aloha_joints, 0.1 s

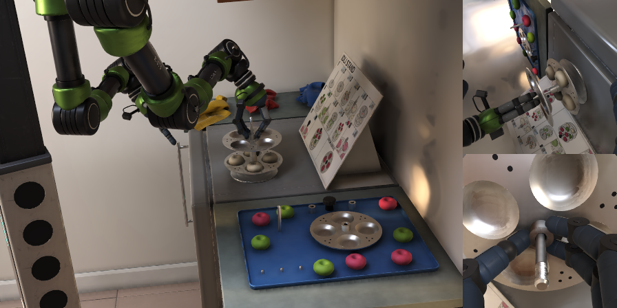R joints -44 30 70 -39 -96 -99, 538 121 978, -2 0 -100, -73 68 1, 11, tips 0 -16 145, 12 13 146, -12 11 146. L joints 52 -9 107 34 -106 -136, 345 299 985, 18 -92 -35, 30 39 -87, 126, tips 0 75 145, 12 -74 147, -12 -74 147. Torso joints 747. Base. Camera -230 -1378 1704, 38 82 -42, 89 -45 -7
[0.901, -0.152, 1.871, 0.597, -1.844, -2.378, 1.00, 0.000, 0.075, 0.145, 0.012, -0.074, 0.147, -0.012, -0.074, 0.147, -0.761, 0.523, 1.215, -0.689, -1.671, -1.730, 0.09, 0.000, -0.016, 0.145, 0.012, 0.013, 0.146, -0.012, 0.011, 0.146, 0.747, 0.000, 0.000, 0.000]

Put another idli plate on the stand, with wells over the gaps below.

[0.901, -0.152, 1.871, 0.597, -1.844, -2.378, 1.00, 0.000, 0.075, 0.145, 0.012, -0.074, 0.147, -0.012, -0.074, 0.147, -0.761, 0.522, 1.196, -0.688, -1.656, -1.718, 0.00, 0.000, -0.009, 0.143, 0.012, 0.006, 0.143, -0.012, 0.006, 0.144, 0.747, 0.000, 0.000, 0.000]
